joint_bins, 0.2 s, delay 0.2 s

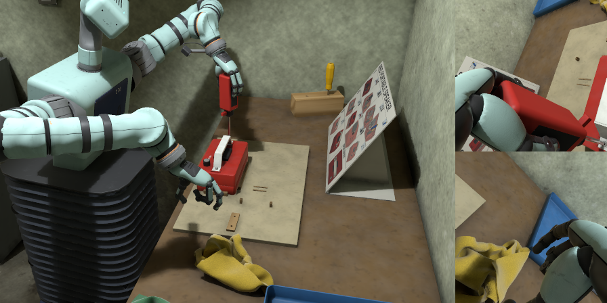R joints 123 98 -104 120 -121 67 -143, 530 -318 172, 0 0 -100, 100 -3 0, 42, tips 13 2 98, 13 76 99, 6 36 62. L joints 121 78 -74 129 111 -84 80, 460 121 253, 5 5 -100, -89 45 -3, 36, tips 13 -13 105, 19 -62 105, 6 -62 105. Torso joints 155. Base. Camera 834 -1054 769, -27 82 -50, 95 30 -1

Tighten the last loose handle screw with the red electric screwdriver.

128 128 128 128 128 128 128 132 128 128 128 128 128 128 128 128 128 128 128 128 128 128 128 128 68 128 128 128 128 128 128 128 128 128 128 128 128 128
